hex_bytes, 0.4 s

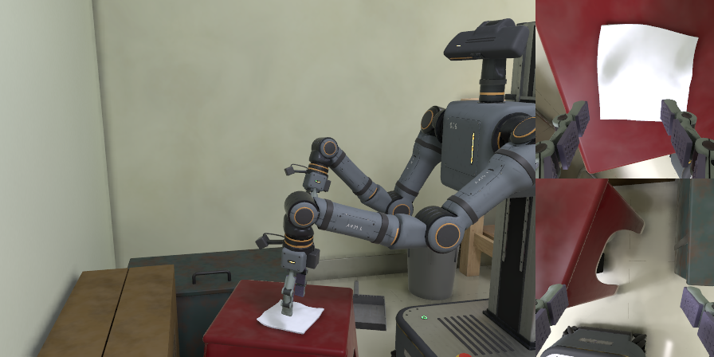R 101 432 1405, -31 92 -25, -16 21 97, 106. L 52 508 1023, -7 99 14, 39 -10 92, 73. Camera 1007, 0 21 98, 100 2 0

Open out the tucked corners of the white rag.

8008008008008008000018AA6CE9D07C87A18B7C0F
